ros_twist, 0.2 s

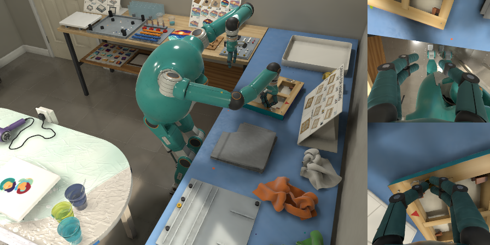R 536 49 864, 0 -2 -100, -88 48 -1, 1, tips 0 -8 144, 12 9 146, -12 10 147. L 292 137 1052, 1 1 -100, -1 -100 -1, 40, tips 0 29 146, 12 -28 147, -12 -28 147. Base. Camera 627 -1414 2027, -29 68 -67, 94 34 -7

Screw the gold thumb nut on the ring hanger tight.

right_twist: {linear: {x: -0.002, y: -0.001, z: 0.000}, angular: {x: 0.01, y: -0.02, z: -2.18}}
right_gripper: {position: 0.000}
right_thumb: {thumb_x: 0.000, thumb_y: 0.009, thumb_z: -0.005}
right_index: {index_x: 0.000, index_y: 0.000, index_z: 0.000}
right_middle: {middle_x: 0.000, middle_y: -0.006, middle_z: -0.005}
left_twist: {linear: {x: 0.000, y: 0.000, z: 0.000}, angular: {x: 0.00, y: 0.00, z: 0.00}}
left_gripper: {position: 0.040}
left_thumb: {thumb_x: 0.000, thumb_y: 0.000, thumb_z: 0.000}
left_index: {index_x: 0.000, index_y: 0.000, index_z: 0.000}
left_middle: {middle_x: 0.000, middle_y: 0.000, middle_z: 0.000}
cmd_vel: {linear: {x: 0.000, y: 0.000}, angular: {z: 0.00}}
